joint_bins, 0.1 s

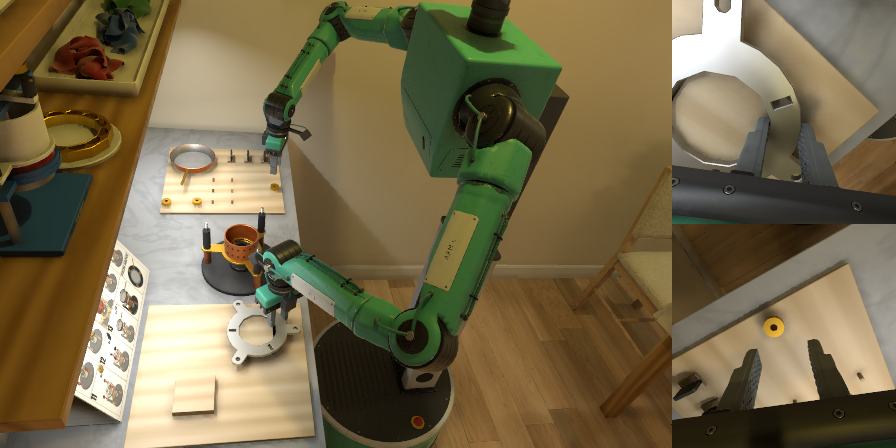R joints 56 64 -94 113 60 -65 -105, 426 -331 114, -1 0 -100, 30 95 0, 44. L joints 30 42 -68 102 44 -78 -4, 449 212 37, 0 0 -100, -87 -50 0, 28. Torso joints 902. Base. Camera 562 965 1015, -21 -73 -65, -98 15 14

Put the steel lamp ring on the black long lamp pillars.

127 127 126 125 126 131 114 103 128 128 128 128 128 128 128 42 128 128 128 128
